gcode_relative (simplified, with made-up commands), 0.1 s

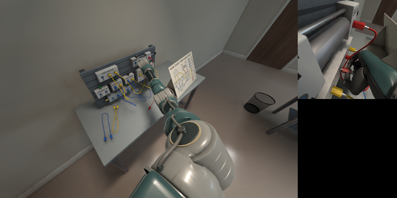R 620 -661 926, 45 -6 -89, -14 -99 0, 1, tips 15 35 106, 19 57 108, 6 45 63, -10 43 56, -22 42 51. Base. Head -51 48. Camera 102 -68 1450, 42 -52 -74, -78 -63 0

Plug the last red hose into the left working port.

G91 G1 X-0.5 Y0.2 Z0.0 A0.0 B0.0 C0.0 S0.0
